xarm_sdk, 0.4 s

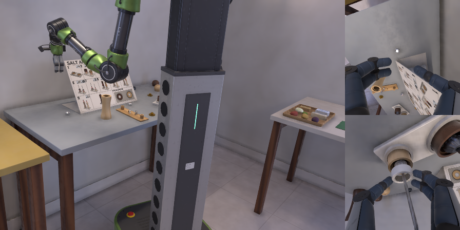R 523 -254 85, 45 27 -85, -33 93 12, 38, tips 0 -28 145, 12 29 146, -12 26 146. L 438 454 233, 0 0 -100, 100 0 0, 42, tips 0 30 129, 12 -29 131, -12 -29 131. Base. Camera -1149 691 605, 81 -48 -35, -48 -87 9
right.set_servo_cartesian([522.8, -253.5, 85.5, 171.8, 31.0, -164.5])
right.set_gripper_position(259)
right.move_thumb(0.0, -28.2, 145.4)
right.move_index(11.5, 29.1, 146.4)
right.move_middle(-11.5, 25.6, 146.1)
left.set_servo_cartesian([438.1, 453.7, 232.5, 179.9, -0.1, 89.9])
left.set_gripper_position(280)
left.move_thumb(0.0, 30.1, 129.4)
left.move_index(11.5, -28.7, 130.8)
left.move_middle(-11.5, -28.6, 130.7)
base.move(0.0, 0.0, 0.0)

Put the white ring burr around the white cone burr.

right.set_servo_cartesian([522.2, -253.6, 77.9, 172.2, 30.6, -164.3])
right.set_gripper_position(242)
right.move_thumb(0.0, -27.3, 144.7)
right.move_index(11.5, 26.5, 145.9)
right.move_middle(-11.5, 26.5, 146.1)
left.set_servo_cartesian([438.3, 453.8, 232.3, 179.9, -0.1, 89.9])
left.set_gripper_position(281)
left.move_thumb(0.0, 30.1, 129.3)
left.move_index(11.5, -28.5, 130.8)
left.move_middle(-11.5, -28.3, 130.7)
base.move(0.1, 0.0, 0.0)
